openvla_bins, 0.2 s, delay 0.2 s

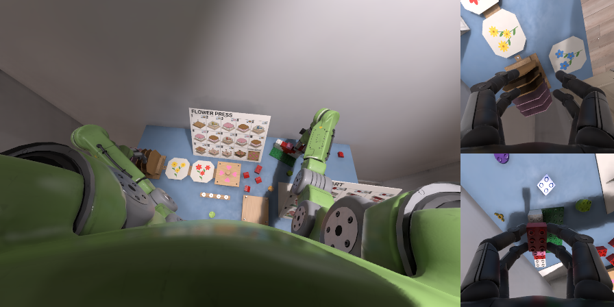R 396 -37 864, 0 42 91, -59 73 -34, 27, tips 18 -22 146, 18 21 146, -18 21 146, -18 -21 146. L -443 58 716, 0 42 91, -54 76 -35, 58, tips 19 37 146, 18 -37 147, -18 -37 147, -18 37 146. Base. Camera 1666, 0 -42 -91

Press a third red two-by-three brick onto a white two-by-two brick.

128 130 132 128 128 127 24 128 128 128 128 128 128 128 128 128 128 128 128 128 128 128 128 128 128 116 128 128 128 128 128 128 128 128 128 128 128 128 128 128 128
